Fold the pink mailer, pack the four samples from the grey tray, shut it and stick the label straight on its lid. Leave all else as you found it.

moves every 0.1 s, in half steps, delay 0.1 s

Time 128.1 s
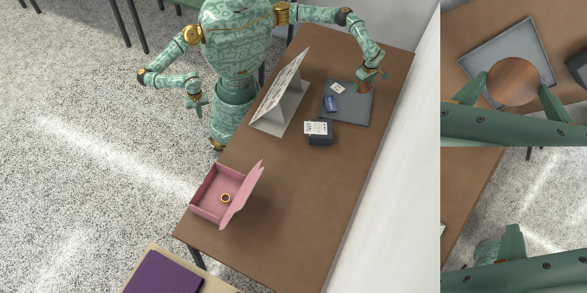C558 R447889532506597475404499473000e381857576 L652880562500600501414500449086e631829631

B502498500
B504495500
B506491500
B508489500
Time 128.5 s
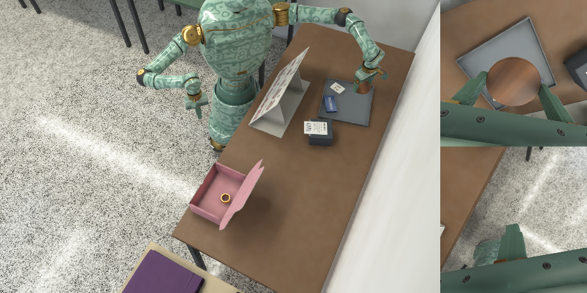C558 R446889531506597475404499473000e381857575 L651880561500600500414500449086e630829630

B510486500
B512484500
B514481500
L498498499 B516479500
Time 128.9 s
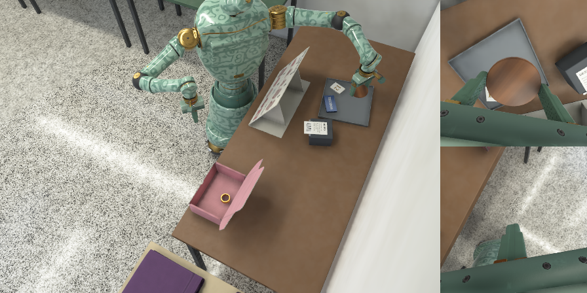C558 R441889525506597475404499473000e376857569 L646880555500600501414500449086e625829625

B518476501
B520474501
B521472500
B522470500
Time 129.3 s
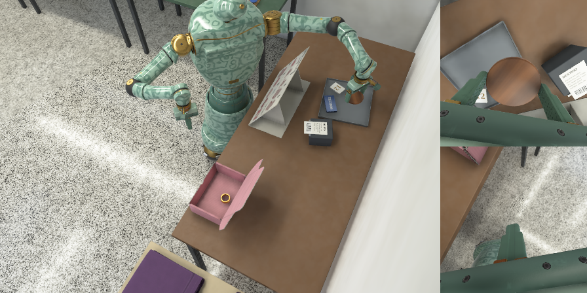C558 R434889515506597475404499473000e369857559 L639880545500600500414500448086e618829615

B523468500
B524467500
B526466500
B527465501
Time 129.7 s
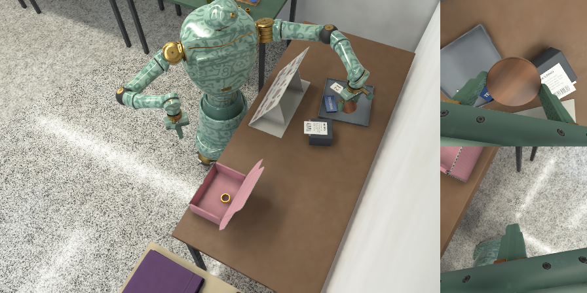C558 R423889501506597475404499473000e359857546 L628880531500600501414500448086e608829602

B527463501
B527463500
B528463500
B528463500
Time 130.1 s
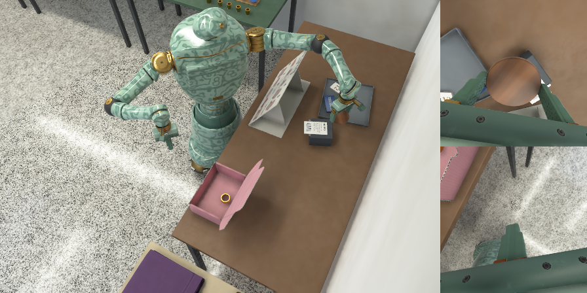C558 R411889486506597475404500473000e347857531 L616880516500600501414500448086e596829587

B528462501
B528462501
B527463500
B527464500
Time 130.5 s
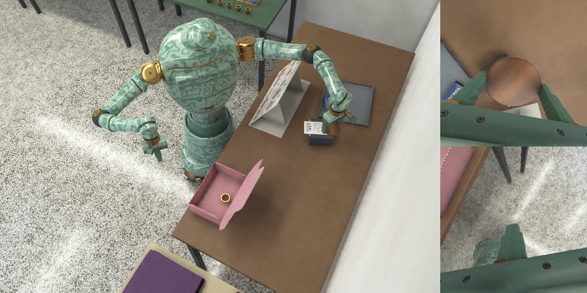C558 R399889470506597475404499473000e335857515 L604880501500600501414500448086e584829572

B526465500
B526465501
B525466501
B523468500
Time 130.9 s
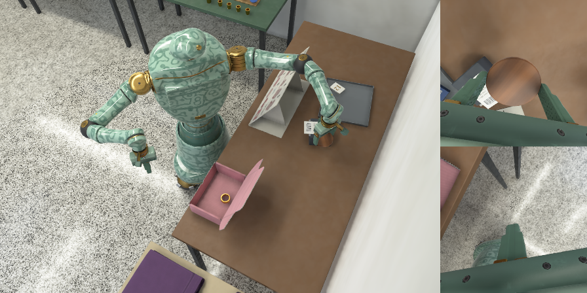C558 R388889455506597475404499473000e323857500 L593880486500600501415500448086e572829557

B522471500
B521472500
B519474500
B518476500
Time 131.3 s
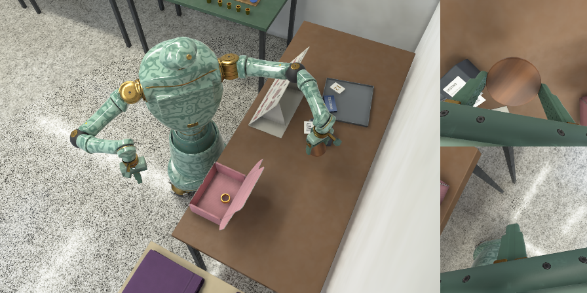C558 R378889443506597475404499473000e313857487 L583880474500600501415500448086e562829544

B516479500
B514481500
B512484500
B510486501
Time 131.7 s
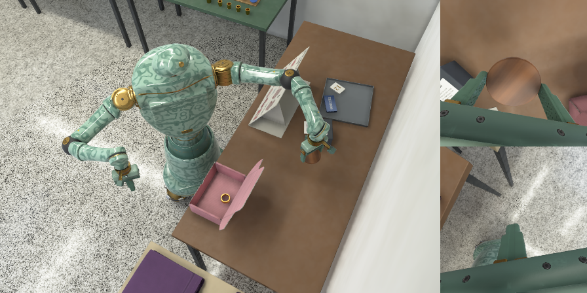C558 R372889434506597475404499473000e306857478 L576880465500600501415500448086e555829535

B508489500
B506492500
B504495500
B502497500
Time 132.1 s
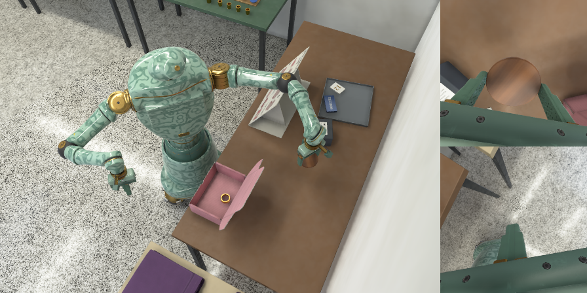C558 R368889430507597475404500473000e303857473 L573880461500600501415500448086e551829530

hold
hold
hold
L461498528500512500500
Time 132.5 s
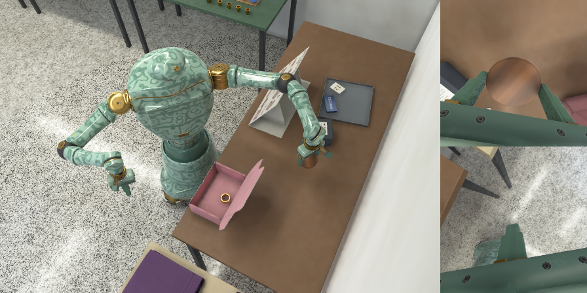C558 R368889430506597475404499473000e302857473 L573880461500600501415500448086e551829530

L420498556500524500500
L401498569500528500500
L400498567502528501500
L401500566503530503500
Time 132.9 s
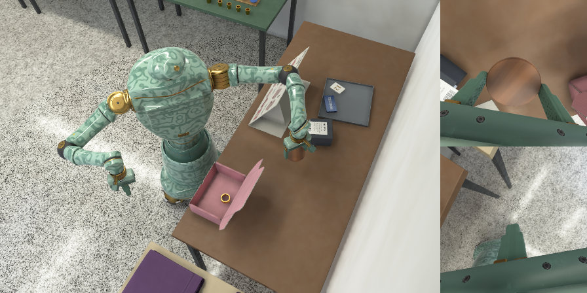C558 R368889430506597475404499473000e302857473 L557880471502600500407501462086e554830542

L402500567503530503500
L401498569503530503500
L402498567500528503500
L400500560502528501500
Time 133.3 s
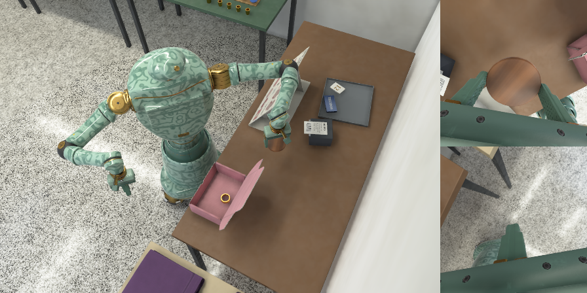C558 R368889430506597475404499473000e302857473 L537880485501600500401501483086e555832553

L397504549502530501500
L394512518502530501500
L393520484503530503500e497470419
L403524451502530501500e486472389
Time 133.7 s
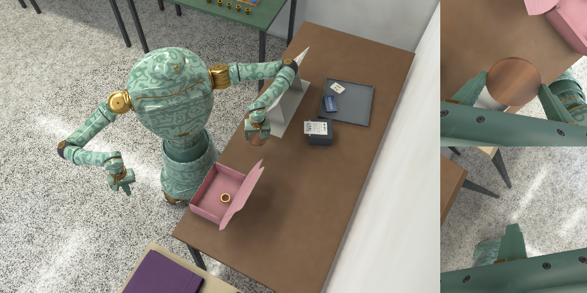C558 R368889430506597475404499473000e302857473 L515882492501600500400501504086e555832554

L413526430499530502500e476478379
L417530421499528502500
L419530419499528502500
L419532419499530502500
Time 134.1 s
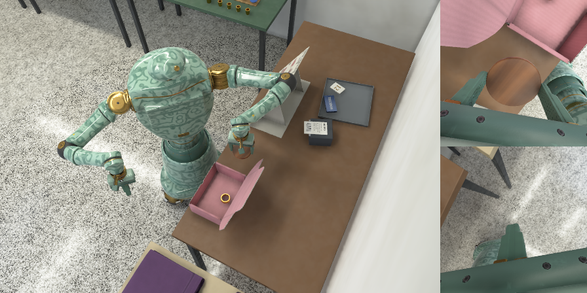C558 R368889430506597475404499473000e302857473 L495889475502600501404501527086e548827522

L420530421499530502500
L422534422499528502500
L426540426499526502500
L445544444496516502500
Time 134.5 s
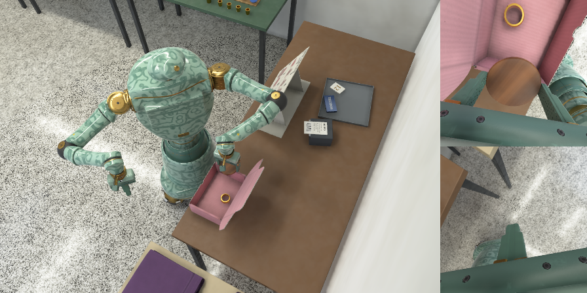C558 R368889430506597475404499473000e302857473 L481895460501600502410501544086e538830506

L467542468
L487526487
L495510496
hold
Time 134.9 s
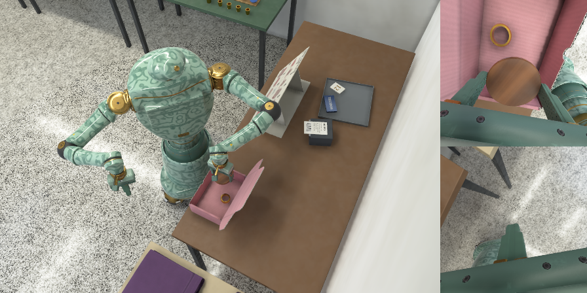C558 R368889430506597475404499473000e302857473 L475902454501600500413501548086e531835497

hold
L500540500
L500578500
L500592500
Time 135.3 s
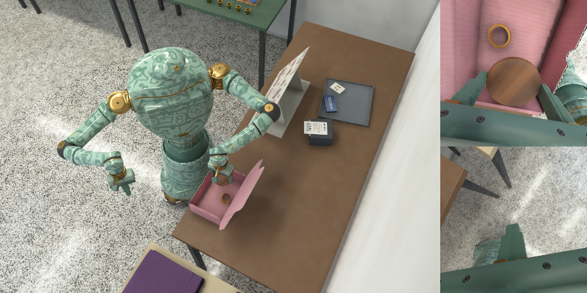C558 R368889430506597475404499473000e302857473 L475908454501600500413501549086e531838497

L501582498500500500500
L500562500
L499542502
L499524502
